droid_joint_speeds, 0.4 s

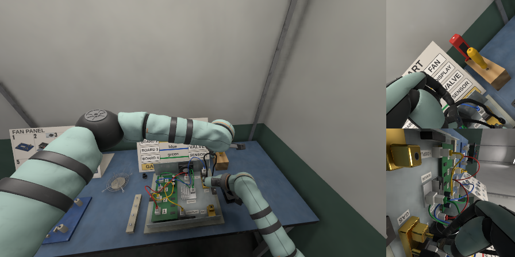R joints 19 13 -17 102 66 -68 -71, 500 -51 92, 72 16 -67, -14 99 8, 1, tips 13 28 104, 14 47 105, 5 38 53. L joints 102 23 -86 89 93 -99 130, 508 -59 248, 0 -1 -100, -99 -15 0, 0, tips 15 -32 91, 16 -46 92, 5 -37 53. Torso joints 297. Base. Camera 122 2 644, 82 3 -57, 3 -100 0

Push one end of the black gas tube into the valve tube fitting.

[0.00, 0.00, 0.00, -0.01, 0.01, 0.00, -0.01, 1.00, 0.000, 0.000, 0.000, 0.000, 0.000, 0.000, 0.000, 0.000, 0.000, 0.00, 0.00, 0.00, 0.00, 0.00, 0.00, 0.00, 1.00, 0.000, 0.000, 0.000, 0.000, 0.000, 0.000, 0.000, 0.000, 0.000, 0.000, 0.000, 0.000, 0.000]
